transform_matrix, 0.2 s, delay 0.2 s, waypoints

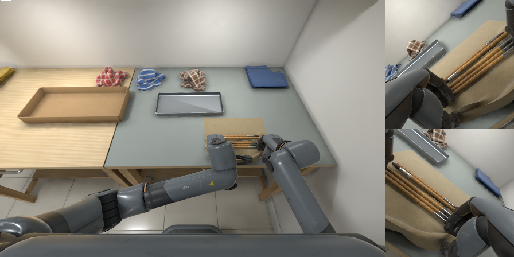R 439 -291 15, 1 0 -100, 100 0 1, 19, tips 17 31 122, 25 66 123, 6 68 123, -13 40 65. L 439 -99 15, 0 0 -100, -100 0 0, 21, tips 18 -30 122, 25 -67 124, 6 -68 124, -13 -40 65. Base. Head 0 54. Camera 121 0 629, 58 0 -81, 0 -100 0
right matrix: 0.002 1.000 0.007 0.439 1.000 -0.002 0.000 -0.291 0.000 0.007 -1.000 0.015; gripper: 0.019; thumb: 0.017 0.031 0.122; index: 0.025 0.066 0.123; middle: 0.006 0.068 0.123; ring: -0.013 0.040 0.065
left matrix: 0.000 -1.000 0.005 0.439 -1.000 0.000 0.002 -0.099 -0.002 -0.005 -1.000 0.015; gripper: 0.021; thumb: 0.018 -0.030 0.122; index: 0.025 -0.067 0.124; middle: 0.006 -0.068 0.124; ring: -0.013 -0.040 0.065
base: 0.000 0.000 0.000
head: 0.000 0.949

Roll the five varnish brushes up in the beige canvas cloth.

right matrix: 0.001 1.000 0.007 0.442 1.000 -0.001 0.001 -0.291 0.001 0.007 -1.000 0.013; gripper: 0.031; thumb: 0.017 0.023 0.124; index: 0.026 0.072 0.126; middle: 0.006 0.070 0.124; ring: -0.013 0.040 0.067
left matrix: 0.000 -1.000 0.002 0.442 -1.000 0.000 0.003 -0.098 -0.003 -0.002 -1.000 0.013; gripper: 0.032; thumb: 0.017 -0.022 0.124; index: 0.026 -0.071 0.126; middle: 0.006 -0.070 0.125; ring: -0.013 -0.040 0.067
